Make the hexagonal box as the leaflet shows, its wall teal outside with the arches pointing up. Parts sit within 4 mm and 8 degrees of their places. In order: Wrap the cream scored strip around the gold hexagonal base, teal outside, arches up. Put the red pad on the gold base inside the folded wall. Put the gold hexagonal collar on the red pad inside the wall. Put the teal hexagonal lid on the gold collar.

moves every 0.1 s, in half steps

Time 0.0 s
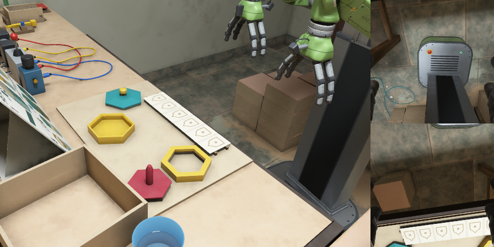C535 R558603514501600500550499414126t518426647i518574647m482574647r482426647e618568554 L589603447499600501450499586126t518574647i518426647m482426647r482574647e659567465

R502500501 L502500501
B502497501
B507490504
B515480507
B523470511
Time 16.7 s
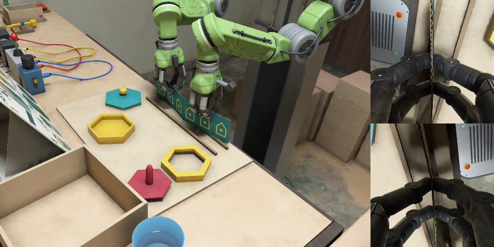C535 R500634490508600505588490547000t518495646i518506646m482508645r482496645e532580554 L527635455507600504435507424000t519505646i518494646m482495646r482506645e590587485

R501494498500526500500 L499494502503474502500
R502492497501538498500 L498494503504462501500
R503490492499550497500 L495492504504450501500
R504492491499560497500 L492490504503440499500
R507496490499566497500e498506499 L490494508503436499500e497502498
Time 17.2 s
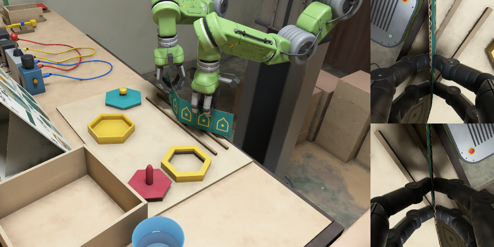C535 R500633489510599503598490519000t518495645i518506646m482508645r482497645e532581553 L526633456504600508461509408000t519505645i518494646m482495646r482506645e590589484

R509498490499568497500e500500500 L488498511504434501500e500502500
R509498490498568496500 L491498513504432501500
R512498489498568496500 L491498513504430501500
R513498487498568496500 L490496515503432502500
R513498487498566496500i500461469r500535472 L489498517503432502500
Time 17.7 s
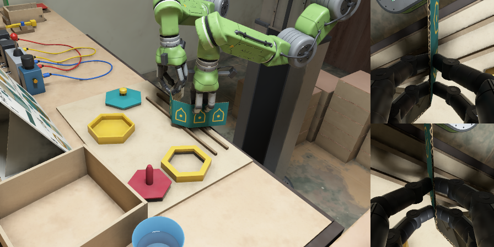C535 R502633484512599495588487455000t518495645i518506646m482508645r482497645e533584554 L522633459498599511525512404000t519505645i518494646m482495646r482506645e590591485

R511498488497564498500 L492500516503436502500
R509498490497556498500 L494500513503446502500
R505498496497526498500 L498500506503474502500
R499498504498494499500 L504500498502506501500
R491500510500464500500 L507500490500536500500
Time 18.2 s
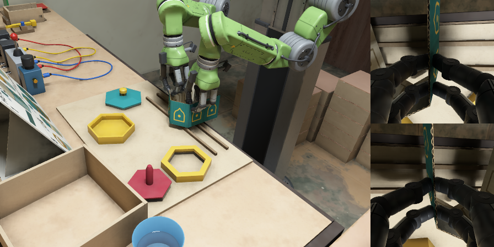C535 R503632482511599490569485430000t518495645i518506646m482508645r482497645e533586555 L521633461493599512554514417000t519505645i518494646m482495646r482506645e592594486

R486500514502444501500 L510500485498556499500
R487498515501434503500 L513500485497566498500
R490498515501432503500 L513500485496568499500
R492498516501432503500 L513498487496568499500
R492498516501432503500 L514498490497568501500
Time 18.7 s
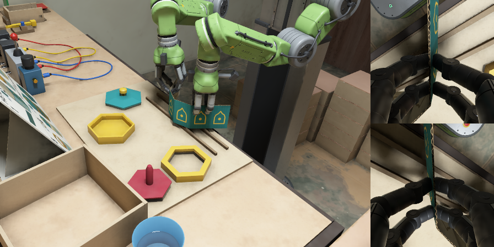C535 R501632486513599498596487476000t518495645i518506646m482508645r482497645e532582553 L524633457500599511502511401000t519505645i518494646m482495646r482506645e590590484

R494498513499432504500 L513498492497568501500
R495500511499432504500 L512500493494566501500
R499502509499436504500 L508502496494564501500
R499506509501442503500 L507506497497556501500
R501508506499460502500 L506508499497540501500m500541466r500463472
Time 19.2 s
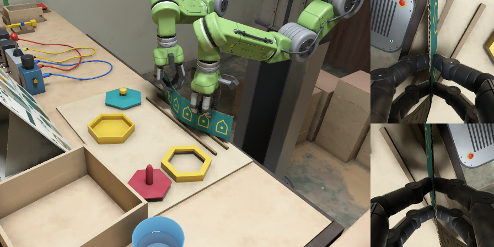C535 R499633489509599504594490532000t518495645i518506646m482508645r482497645e532579553 L526634455505600507448508415000t519505645i518494646m482495646r482506645e590587484

R501508503499476502500 L504508501497524501500
hold
R501502503t500527482i500460468r500535473 L502502501
R501502503500500500500 L502500501500500500500
hold
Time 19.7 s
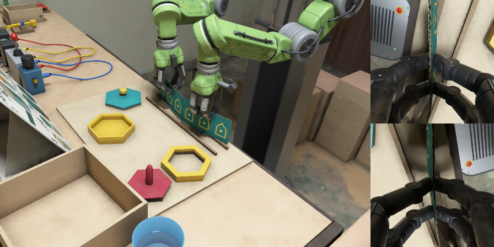C535 R499634490508600505590491543000t518495645i518506646m482508645r482497645e532579553 L526635455505600506439508421000t519505645i518494646m482495646r482506645e590587485

hold
Lt500477486i500534477m500535475r500469480
Lt500491496i500515494m500515493r500487494
Lt500501500i500500501m500500501r500500501
Lt500501500i500499500m500499500r500501500
Lt500501499i500499499m500499499r500501499
Lt500501499i500498499m500499499r500501499
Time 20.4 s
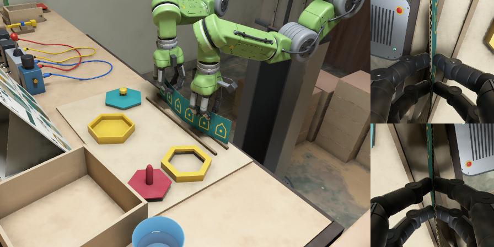C535 R499634490508600505590491543000t518495645i518506646m482508645r482497645e532579553 L526635455505600505439508421000t519508646i518492647m482493647r482508646e590587485

Lt500505499i500495499m500495499r500505499
Lt500510501i500490500m500489500r500511501
Li500492500
Lm500493500r500505501
Lm500498500r500501501
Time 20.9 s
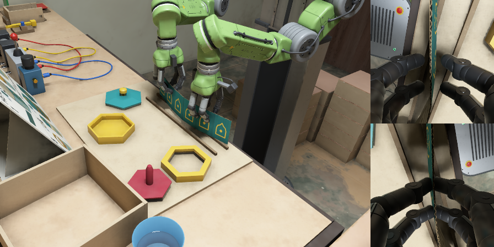C535 R499634490508600505590491542000t518495645i518506646m482508645r482497645e532579553 L527635455505600505439508421018t518517646i518483646m482483646r482518646e591587485

R502500501502500501500i500460467m500462471r500535474 L508498496494500494500
L519496489487500484500
R502500501501500503500 L529498481481500475500
L534498477477500470500t500498500i500501500m500501500r500498500
L534498477475500469500t500495500i500504500m500504500r500495500
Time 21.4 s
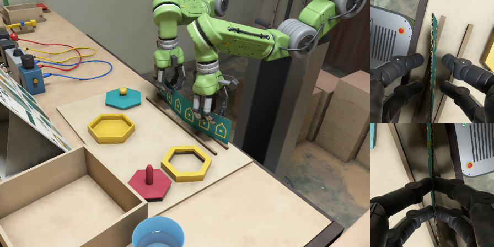C535 R499634490507600506590491542000t518495645i518506646m482508645r482497645e532579553 L532635451520598494440507420019t519518647i518483646m482483646r482517647e589583485

L529498479477500473500
L520498485486502481500t500495500i500504500m500504500r500495500e488480499
L513498492492500490500t500495500i500504500m500504500r500495500e494482498
Re499504497 Lt500495500i500504500m500504500r500495500
L504502501498500499500t500495500i500504500m500504500r500495500
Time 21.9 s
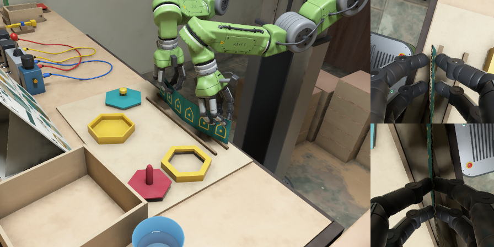C535 R499634490507600506590491542000t518495645i518506646m482508645r482497645e532579553 L537634447534592483442507419007t519510647i518488646m482487646r482511647e587579485

Lt500495500i500504500m500504500r500495500
L500500500t500496500i500504500m500504500r500495500
Li500500501m500505500
Lt500496498i500507497m500506497r500493497
Lt500484491i500524487m500523487r500477486
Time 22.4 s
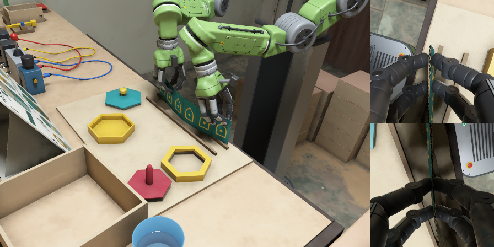C535 R499634490507600505590491542000t518495645i518506646m482508645r482497645e532580553 L537634447535592483441507419000t519505647i518490647m482491647r482506647e587580485

Lt500474483i500538474m500536474r500464473
Lt500471479i500542468m500540469r500459467
Lt500472481i500541469r500461469
L499498502m500539470
hold
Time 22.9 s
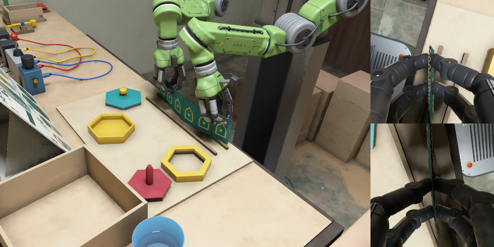C535 R499634490507600505590491542000t518495645i518506646m482508645r482497645e532580553 L537635447535592483441507419000t519503645i518492646m482493645r482504646e587580485

hold
Rt500527483i500459466m500462472r500534475
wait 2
Rt500516492i500474484m500477487r500521488
Rt500502499i500497499m500497499r500503499
Rt500499500i500501500m500501500r500499500
Rt500499500i500501500m500501500
Rt500499499i500501499m500501499r500499499
Rt500498499i500502499m500502499r500498499
Rt500491500i500508500m500509501r500490501
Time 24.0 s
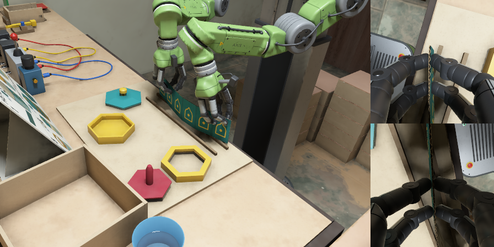C535 R499634490507600506590491542001t518492645i518509646m482510645r482493645e532580553 L537635447535592483441507419000t519503645i518492646m482493645r482504646e587580485

Rt500489500i500510500m500510501r500487501
Rt500492501i500507501m500507502r500490502
Rt500497501m500501501r500496501
R498498506506500502500 L502500501498500499500
R494498516513500506500 L502500501497500498500
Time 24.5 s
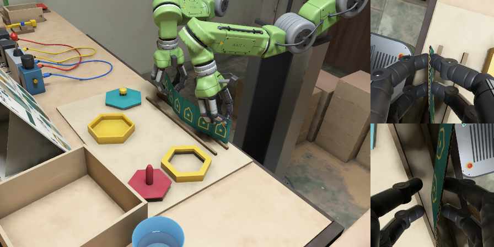C535 R499634490507600507590491542020t518482647i518518647m482518647r482482647e532579553 L537635447535592482441507419000t519503645i518492646m482493645r482504646e587580485

R489498527522500510500 L499498502497500498500
R483500537532500514500
R482498538535500516500t500505500i500495500m500495500r500505500
R484498538533500515500
R489496531525500512500t500505500i500495500m500495500r500505500
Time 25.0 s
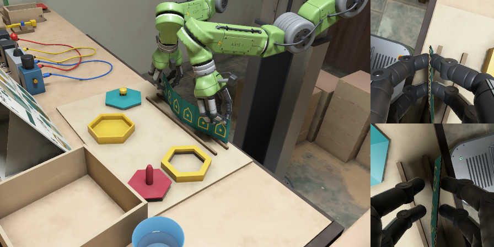C535 R495634499496595531591491540013t518486647i518515647m482514647r482486647e531575549 L537634447536591481441506419000t519503645i518492646m482493645r482504645e586580485

R494498520516500508500t500505500i500495500m500495500r500505500
R498500511t500505500i500495500m500495500r500505500
Rt500505500i500495500m500495500r500505500 L502500501
R499500504t500505500i500494500m500494500r500505500
R500502500t500504500i500494500r500505500
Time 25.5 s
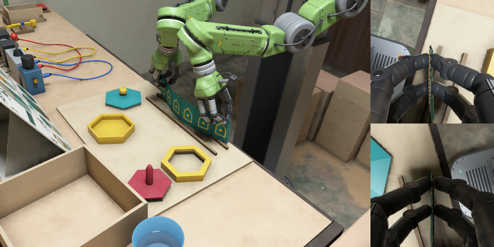C535 R493634502492592538592492539000t518493647i518509647m482508647r482492647e531573548 L537635447536591481441506419000t519503645i518492646m482493645r482504645e586580485

Rt500505497i500492496m500492496r500508496
Rt500516491i500476486m500476486r500524486
Rt500526483i500463473m500462472r500537473
Rt500529480i500460469m500460468r500540469
hold
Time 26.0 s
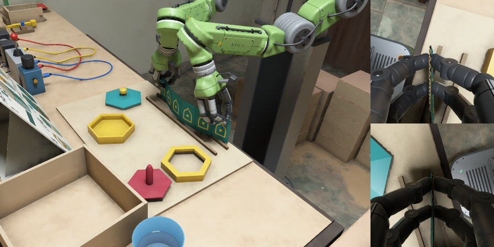C535 R493634502492592538592492539000t518495645i518506646m482506646r482494646e531574548 L537635447536591481441506419000t519503645i518492646m482493645r482504645e586580485

Rt500527481m500461469
hold
R503496502500504500500 L502496501500496500500
R502492504500510500500e498500499 L502494501500490500500t500473482i500541468r500462471e495486497
R499488504500520500500 L499488502501478503500
R497484505500532500500 L499484502501468503500
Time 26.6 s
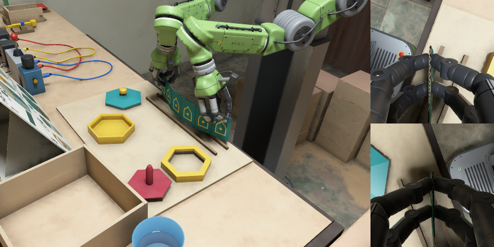C535 R493633502495592538594492533000t518495645i518507646m482506646r482494645e530573547 L537634447536592484448506415000t519503645i518492646m482493645r482504645e585578484

R495482504502542501500 L494482501501458503500
R495482504501550503500 L491482503501450503500
R491482503499552502500 L488480504499446502500
R489482502500554500500 L485482504500444500500
R487484501502556501500 L484486506498444499500
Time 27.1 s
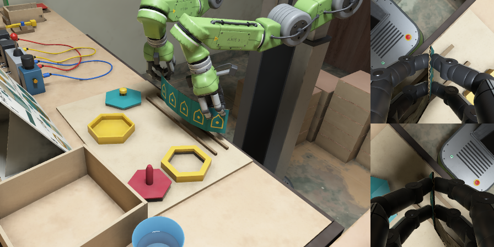C535 R492628502512592537599492486000t518496645i518507646m482506646r482495645e526570545 L533629448538592502493506400000t519503645i518492646m482493645r482504645e580573480

R488490499502556501500 L481490507498444499500
R488496499501556503500 L481494507497444501500
R489498498501556503500 L481494507499444502500
R492498497502554501500 L483498508500446500500
R495498497502552501500t500527482r500538471 L486498507500448500500
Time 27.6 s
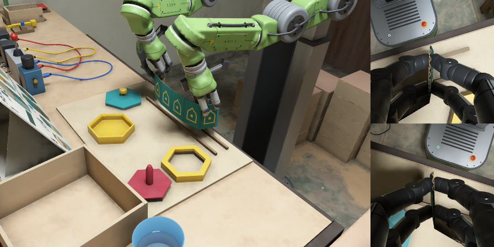C535 R489627500527592528581494442000t518495645i518506646m482506646r482495645e521568543 L528628451534592519539505408000t519503645i518492646m482493645r482504645e575568476

R497500498502546501500 L490500508497454501500
R499500497499538502500 L494500506497460501500
R501500498499526502500 L498498503500472500500
R502500501500516500500 L501496503500484500500
L502498501
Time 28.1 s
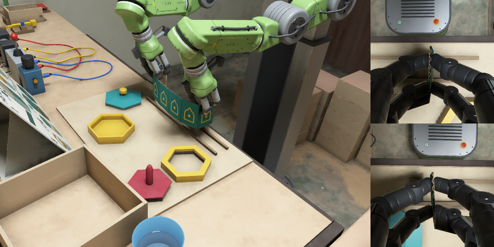C535 R489628498533592520564494424000t518496645i518507646m482506646r482495645e520570544 L526628453528592526561504421000t519503645i518492646m482493645r482504645e575569475

R501500503502504501500
hold
hold
R493500500500502500500 L498500499499492502500
R484498494498504499500 L488498499499484502500
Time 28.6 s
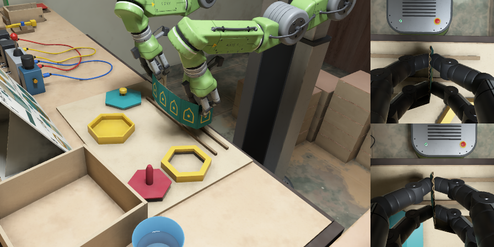C535 R488628498533592520563494423000t518496645i518507646m482506646r482495645e519570544 L525628453527592527563504423000t519503645i518492646m482493645r482504645e575570475

R466494482498510499500e470484477 L473492501502470501500
R448488470497514498500e453472466 L454486503503458502500e480496484
R435480456497518498500e440460457 L440482503504444505500e479502481
R430472450494522498500 L430476504503436507500
R432466447494524498500e436464459 L426466506502434508500e490518491
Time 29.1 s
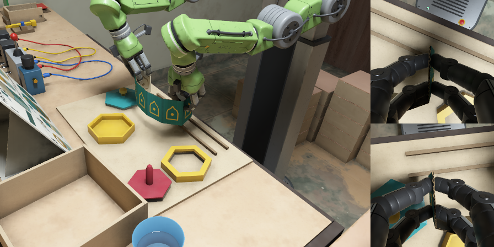C535 R474623488538592512551490415000t518496645i518507646m482506646r482495645e508563536 L511624454511592538590507456000t519503645i518492646m482493645r482504645e571571471

R438464449494524498500 L423460511502434508500
R444462450494524498500 L421460514502432508500
R447464450494524498500 L421462514501432506500
R451466450496522499500 L419466513499434504500
R456472451497522501500 L416472513499436504500
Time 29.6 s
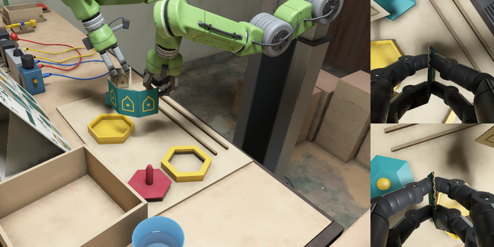C535 R460615474541591502533487406000t518496645i518507646m482506646r482495645e493556526 L489615456486592536599510512000t519503645i518492646m482493645r482504645e565577470

R460480452496522502500 L415480512499434504500
R466488453497522501500t500526483i500460469m500460468r500537472 L413486511501434503500
R476492460499520502500 L421492510501438503500
R485494468499518502500 L434494509499446504500
R493496481497512501500 L457496507499460504500
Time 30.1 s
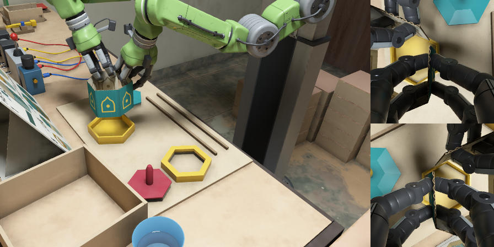C535 R452613464540591496517488402000t518496645i518507646m482506646r482495645e486552519 L470613458471592526582510556000t519503645i518492646m482493645r482504645e557578471

R499496490497508501500 L475496505499476504500
hold
L499498502499496502500
L502498501499498502500
hold
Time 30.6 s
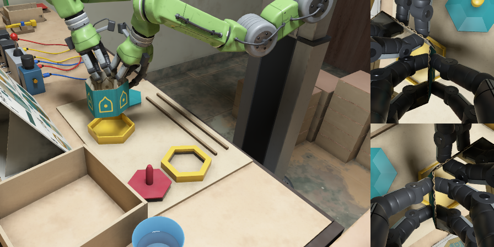C535 R452613463540591493514487402000t518496645i518507646m482506646r482495645e486552519 L467613458467592522575511565000t519503645i518492646m482493645r482504645e556579472

L502498501501500503500
hold
Lt499474482i500542467m500540470r500463472e492508497
R505498503
hold
